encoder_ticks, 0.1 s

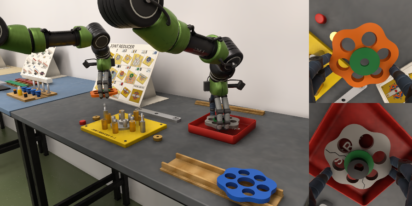R joints 9 21 52 40 -54 107, 618 -249 891, 1 -1 -100, -71 -71 0, 101, tips 0 -60 146, 12 59 147, -12 58 147. L joints -10 0 90 -32 -66 -123, 514 202 951, 0 0 -100, 77 64 0, 100, tips 0 59 146, 12 -58 147, -12 -56 147. Torso joints 843. Base. Camera -124 -647 1202, 71 65 -29, 67 -74 -4
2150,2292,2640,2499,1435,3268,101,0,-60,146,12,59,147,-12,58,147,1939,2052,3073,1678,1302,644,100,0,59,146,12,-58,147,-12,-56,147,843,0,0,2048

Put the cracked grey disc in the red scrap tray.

2150,2312,2565,2528,1478,3220,86,0,-43,148,12,42,147,-12,43,148,1939,2052,3073,1678,1301,644,85,0,42,147,12,-43,148,-12,-43,148,843,0,0,2048
